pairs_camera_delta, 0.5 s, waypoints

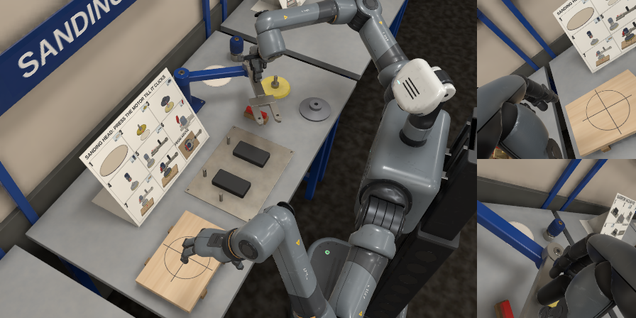R 61 -288 1519, -1 60 80, -15 -79 59, 38, tips 17 20 123, 26 75 125, 6 74 125, -15 74 121. L -53 224 1055, 0 60 80, 93 30 -22, 96, tips 17 13 122, 29 -106 123, 6 -107 125, -18 -107 121. Base. Camera 2119, 1 -60 -80

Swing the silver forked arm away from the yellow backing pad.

R: position x=+1 y=+0 z=-1 rotation rx=+0.7 ry=-30.8 rz=-40.6 grip=+1 thumb thumb_x=+0 thumb_y=+0 thumb_z=+0 index index_x=+0 index_y=-1 index_z=+0 middle middle_x=+0 middle_y=+0 middle_z=-1 ring ring_x=+0 ring_y=+0 ring_z=+0 | L: position x=+1 y=+0 z=+0 rotation rx=+0.0 ry=-0.1 rz=+0.0 | base forward=+0 left=+0 turn_left=+0.0
